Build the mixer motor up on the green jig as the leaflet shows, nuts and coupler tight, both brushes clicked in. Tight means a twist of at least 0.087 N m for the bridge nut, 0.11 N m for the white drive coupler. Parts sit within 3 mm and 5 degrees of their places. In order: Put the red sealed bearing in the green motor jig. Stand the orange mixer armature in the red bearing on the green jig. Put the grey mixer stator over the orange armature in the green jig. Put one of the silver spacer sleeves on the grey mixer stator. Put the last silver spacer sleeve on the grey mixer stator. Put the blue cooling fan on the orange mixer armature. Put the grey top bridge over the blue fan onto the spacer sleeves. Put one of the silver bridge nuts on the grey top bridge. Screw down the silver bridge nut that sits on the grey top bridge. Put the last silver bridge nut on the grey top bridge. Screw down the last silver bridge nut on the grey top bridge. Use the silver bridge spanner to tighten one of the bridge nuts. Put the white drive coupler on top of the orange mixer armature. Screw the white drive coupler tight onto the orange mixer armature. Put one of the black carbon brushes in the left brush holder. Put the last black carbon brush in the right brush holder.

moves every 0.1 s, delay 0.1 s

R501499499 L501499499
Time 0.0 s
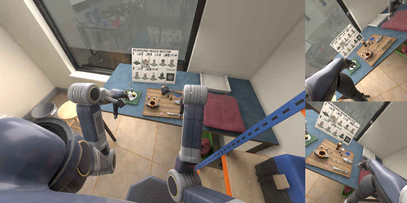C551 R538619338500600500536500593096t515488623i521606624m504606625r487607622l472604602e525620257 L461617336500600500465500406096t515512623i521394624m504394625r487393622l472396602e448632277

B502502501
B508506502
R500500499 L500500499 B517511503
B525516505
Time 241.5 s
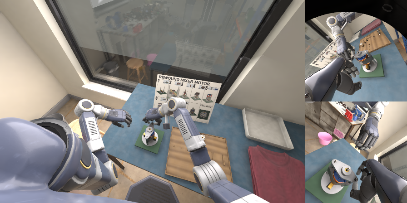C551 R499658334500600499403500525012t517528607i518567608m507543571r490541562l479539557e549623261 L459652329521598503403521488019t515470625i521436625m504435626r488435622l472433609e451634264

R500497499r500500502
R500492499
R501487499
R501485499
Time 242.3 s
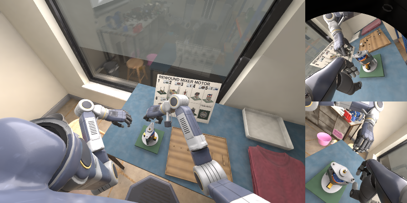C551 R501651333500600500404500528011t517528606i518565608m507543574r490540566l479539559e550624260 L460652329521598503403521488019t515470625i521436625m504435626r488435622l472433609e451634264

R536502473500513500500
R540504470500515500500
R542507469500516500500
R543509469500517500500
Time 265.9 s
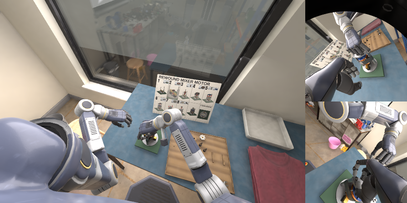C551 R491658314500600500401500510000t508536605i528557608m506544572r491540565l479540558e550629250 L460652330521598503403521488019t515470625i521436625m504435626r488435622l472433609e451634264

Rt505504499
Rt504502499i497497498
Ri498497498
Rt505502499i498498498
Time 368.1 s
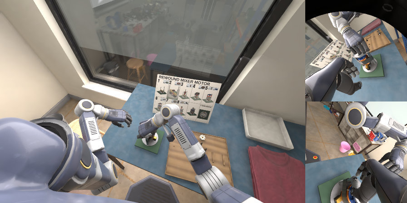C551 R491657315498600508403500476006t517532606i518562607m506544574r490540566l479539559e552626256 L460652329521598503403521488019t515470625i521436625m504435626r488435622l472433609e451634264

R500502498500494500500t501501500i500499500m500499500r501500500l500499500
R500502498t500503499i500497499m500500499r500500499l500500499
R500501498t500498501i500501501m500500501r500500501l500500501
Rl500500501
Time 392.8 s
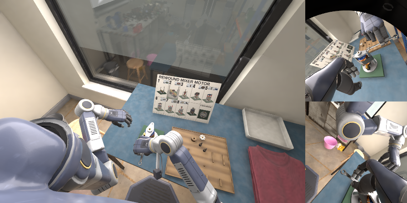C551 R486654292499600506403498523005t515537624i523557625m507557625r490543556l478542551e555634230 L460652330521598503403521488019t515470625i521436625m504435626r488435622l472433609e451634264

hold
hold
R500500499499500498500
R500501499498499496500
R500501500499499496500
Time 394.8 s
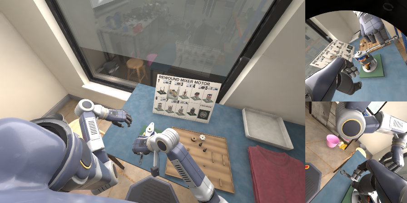C551 R486655292505600504403504522005t515537625i523557625m508556626r490543556l478542551e555633234 L460652330521598503403521488019t515470625i521436625m504435626r488435622l472433609e451634264

hold
R502499499i498488495m497486492
hold
hold
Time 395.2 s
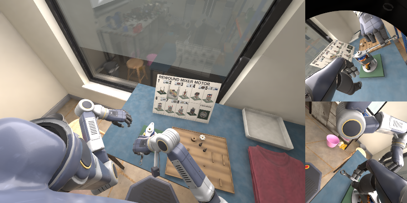C551 R487655292505600504402504522005t515537624i523557625m507557626r490543556l478542551e555633233 L460652330521598503403521488019t515470625i521436625m504435626r488435622l472433609e451634264

R501500500
R501500501
R501500502
hold
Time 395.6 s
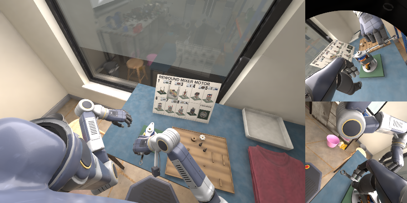C551 R487655292505600503402504522005t515537624i523557625m505557626r490543556l478542551e555633234 L460652330521598503403521488019t515470625i521436625m504435626r488435622l472433609e451634265

R501499499
hold
hold
hold
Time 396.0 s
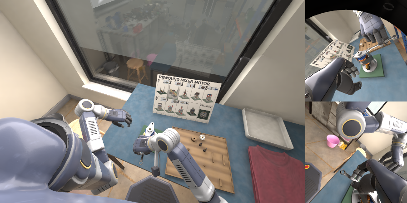C551 R487655292505600504402504522005t515537624i523557625m505557626r490543556l478542551e555633234 L460652330521598503403521488019t515470625i521436625m504435626r488435622l472433609e451634265

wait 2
R501500499500501500500
R501499499500504500500
R501499499500506500500
R501499499500507500500
R501499500500506500500
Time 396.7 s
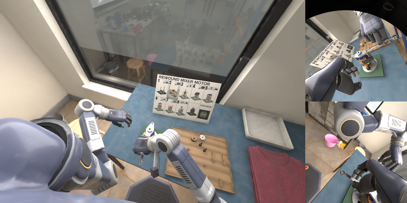C551 R487655292505600503404504526005t514537624i523557625m505557626r490543556l478542551e555633233 L460652330521598503403521488019t515470625i521436625m504435626r488435622l472433609e451634264

hold
hold
hold
R501499499501499500500
R501499499501497500500
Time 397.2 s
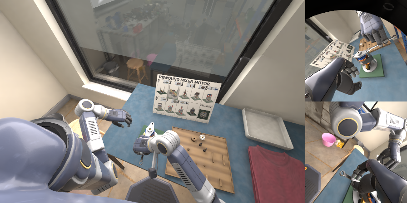C551 R487655292505600503405504531005t514537624i523556624m505558626r490543556l478542551e555633232 L460652330521598503403521488019t515470625i521436625m504435626r488435622l472433609e451634265

R501500498500496500500
R501499498500496500500
R500499497500495500500
R500499496500496500500
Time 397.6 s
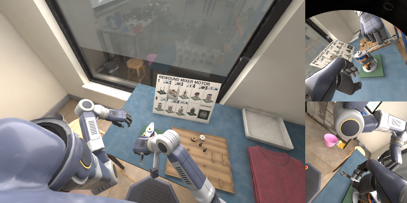C551 R487655292505600504404504526005t514537624i523556625m505557626r490543556l478542551e555633232 L460652330521598503403521488019t515470625i521436625m504435626r488435622l472433609e451634264

R501498497500498500500
R502498497
hold
hold
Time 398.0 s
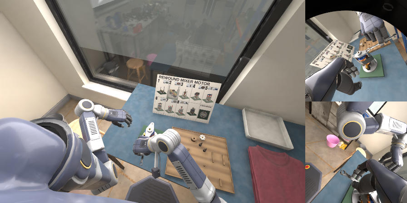C551 R487654291505600504403504522005t514537624i523557625m505557626r490543556l478542551e555633233 L460652330521598503403521488019t515470625i521436625m504435626r488435622l472433609e451634264

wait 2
R501499499t503527488m500485492
R502499499
R502499499
R502499500
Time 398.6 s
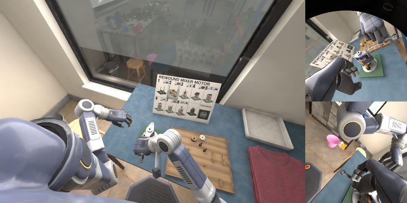C551 R488654291505600504403504522005t514537624i523557625m503557625r490543556l478542551e555633232 L460652330521598503403521488019t515470625i521436625m504435626r488435622l472433609e451634264

R501499501
R500500501
R500500501
R500499501
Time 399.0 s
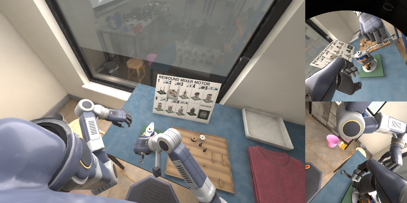C551 R488654292505600503403504522005t514537624i523557625m503557625r490543556l478542551e555633233 L460652330521598503403521488019t515470625i521436625m504435626r488435622l472433609e451634264

R501499501
R501500502
R501500502
R501499498
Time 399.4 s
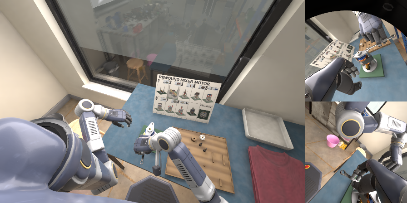C551 R488654293505600503403504522005t514537624i523557625m503557625r490543556l478542551e555633234 L460652330521598503403521488019t515470625i521436625m504435626r488435622l472433609e451634265

hold
hold
hold
Rt503527488i498487495m502484492
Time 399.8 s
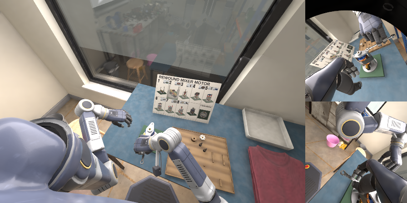C551 R488654293505600504403504522005t513537624i523557625m503557625r490543556l478542551e555633233 L460652330521598503403521488019t515470625i521436625m504435626r488435622l472433609e451634264

hold
hold
R500500500m499486493
hold
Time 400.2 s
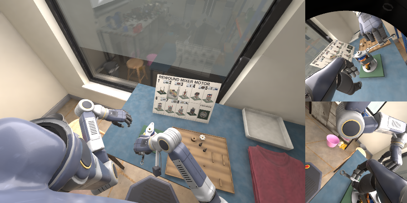C551 R488654292505600504403504522005t514537624i524556625m507557626r490543556l478542551e555633233 L460652330521598503403521488019t515470625i521436625m504435626r488435622l472433609e451634264

hold
R500499500
R500499501
R500500502
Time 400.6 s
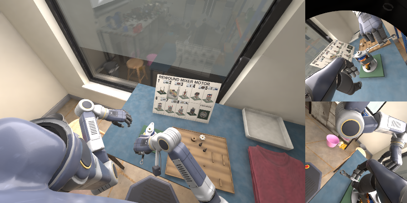C551 R488654293505600504403504522005t515537624i524556625m508557625r490543556l478542551e555633234 L460652330521598503403521488019t515470625i521436625m504435626r488435622l472433609e451634264

R499500502
R500499502
R501499498
hold
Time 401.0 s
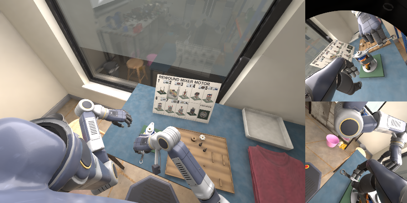C551 R487654294505600504403504522005t515537624i524557625m508557625r490543556l478542551e555633235 L460652330521598503403521488019t515470625i521436625m504435626r488435622l472433609e451634265

hold
hold
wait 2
R499499498
R498499498500502500500
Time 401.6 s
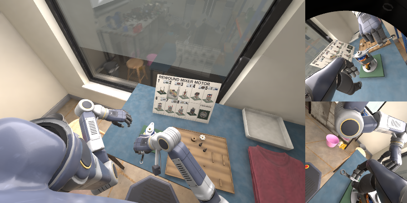C551 R488654293505600504403504522005t515537624i524557625m508557625r490543556l478542551e555633234 L460652330521598503403521488019t515470625i521436625m504435626r488435622l472433609e451634264

R498499499500504500500
R498499499500504500500
R497500500500504500500
R497500500500505500500t503528487i496486494m498487493
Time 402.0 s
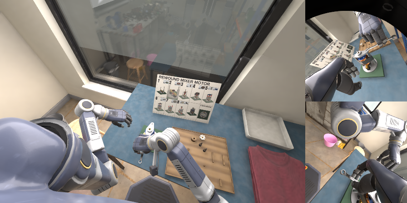C551 R486654294505600503404504528005t515537624i524557625m508557625r490543556l478542551e555633234 L459652330521598503403521488019t515470625i521436625m504435626r488435622l472433609e451634264

R498499501501504500500
R499499501501502500500
R500499501
R500500502
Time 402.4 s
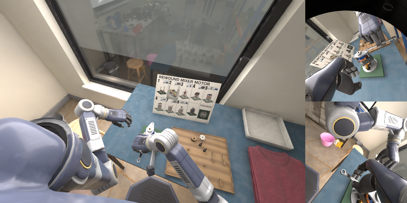C551 R485654294505600503405504532005t515537624i522557625m507557626r490543556l478542551e554633234 L460652330521598503403521488019t515470625i521436625m504435626r488435622l472433609e451634264

R501500502
R501500501
R501499501
hold
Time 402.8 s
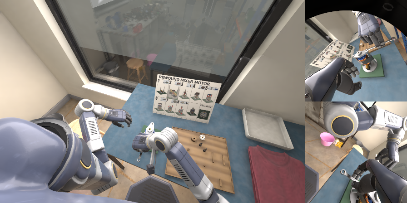C551 R486654296505600503405504532005t515537624i522557625m507557626r490543556l478542551e554633235 L460652330521598503403521488019t515470625i521436625m504435626r488435622l472433609e451634264

hold
hold
R499500500500502500500
R498500501500505500500t503527488i499487495m498486493
R497500502500507500500
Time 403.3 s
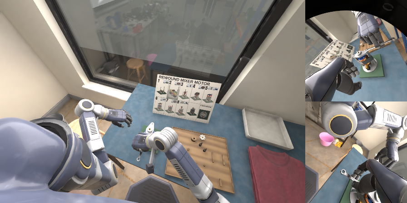C551 R485654296505600503406504534005t515537624i522557625m507557626r490543556l478542551e554633236 L460652330521598503403521488019t515470625i521436625m504435626r488435622l472433609e451634264

R496499502500508501500
R495499502501508501500
R501500499500499500500
hold
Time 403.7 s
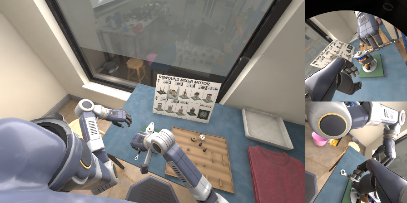C550 R483654297505600503410503543005t515536624i524556625m506556625r490543556l478542551e554633236 L459652330520598503403521488019t515470625i521436625m504435626r488435622l472433609e451634265

hold
hold
hold
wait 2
R499499500500503500500
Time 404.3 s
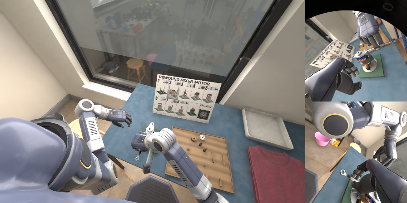C551 R484654297505600502409504540005t515536624i524556625m506556625r490543556l478542551e554633236 L460652330521598503403521488019t515470625i521436625m504435626r488435622l472433609e451634265

R497499500500506500500
R496499500501507500500
R495499501501508500500
R494500502500508500500
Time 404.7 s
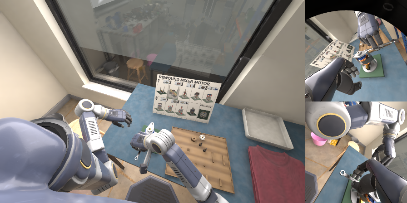C551 R483654297505600502412504547005t515536625i524555625m506556625r490543556l478542551e554633236 L459652330520598503403521488019t515470625i521436625m504435626r488435622l472433609e451634265

R493500503500509500500
R493499503500509500500
R493499504500509500500
R494500504501508501500
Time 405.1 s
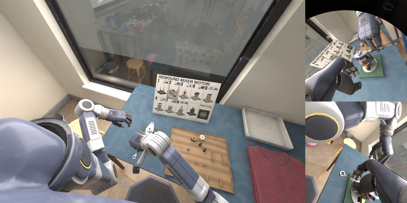C550 R481654298506600501419504558005t514535625i523554624m506556625r490543556l478542551e553633237 L459652330520598503403521488019t515470625i521436625m504435626r488435622l472433609e451634265

R496500503501505501500
hold
R498499501
hold
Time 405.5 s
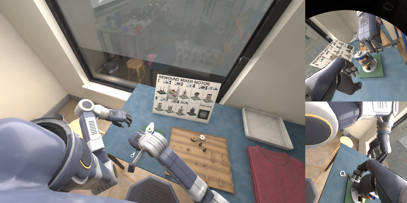C550 R480655299505600501423504564005t514535625i523554624m506555625r490543556l478542551e552632238 L459652330520598503403521488019t515470625i521436625m504435626r488435622l472433609e451634265

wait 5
R500499499500498500500
R501499498500495500500
R501499498500494500500
R502499498500495500500
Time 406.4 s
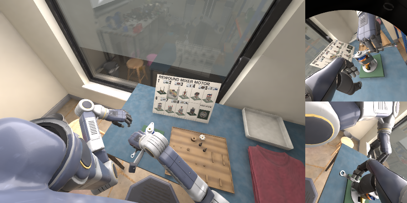C551 R480654299506600501421504561005t514535625i523555624m506555625r490543556l478542551e553632238 L460652330520598503403521488019t515470625i521436625m504435626r488435622l472433609e451634265

R501499498t504530487i498490495m499489494
R501500498
hold
hold
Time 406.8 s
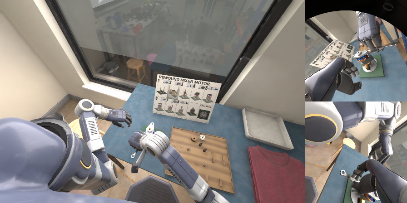C551 R481654298506600501419504558005t514535625i524555624m506556625r490543556l478542551e553633237 L460652330521598503403521488019t515470625i521436625m504435626r488435622l472433609e451634264

hold
R500499497500499500500
R500499496
R499499495
R498499495
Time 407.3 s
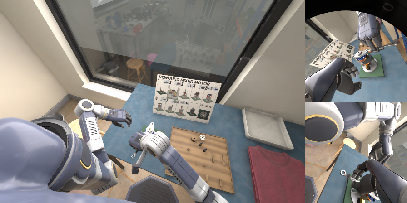C551 R481654298506600501418504557005t514536624i524556624m506556625r490543556l478542551e553633237 L459652330520598503403521488019t515470625i521436625m504435626r488435622l472433609e451634264

R498499494
R499499493
R499500493
R499500494
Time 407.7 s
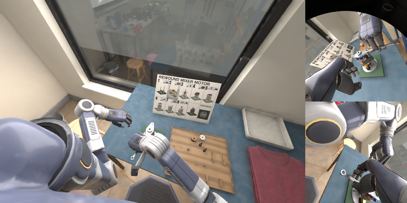C551 R480654296505600501418504557005t514536624i524556624m506556625r490543556l478542551e553633236 L459652330521598503403521488019t515470625i521436625m504435626r488435622l472433609e451634264

R499498495
R499498495
R499499496
hold
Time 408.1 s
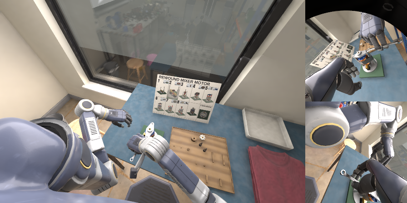C551 R479654294505600501418504557005t514536624i524556624m506557625r490543556l478542551e553633235 L460652330521598503403521488019t515470625i521436625m504435626r488435622l472433609e451634264

hold
hold
R504492498
R508485497501502500500
R517487495501506500500
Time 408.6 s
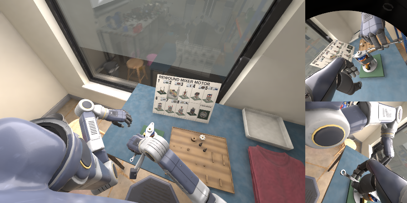C551 R480653294506600501418504557005t514536624i524556624m506557625r490543556l478542551e553633235 L460652330521598503403521488019t515470625i521436625m504435626r488435622l472433609e451634264

R526494492500510500500
R533499491500512500500
R537502490501512500500
R539503489501513500500
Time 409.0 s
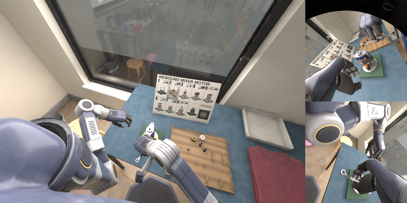C551 R490649291505600501427503568005t514536624i524556624m506557625r490543556l478542551e554634225 L460652330521598503403521488019t515470625i521436625m504435626r488435622l472433609e451634264

R539505488501514500500
R538507488501513499500
R538508488500513499500
R538508488500514500500
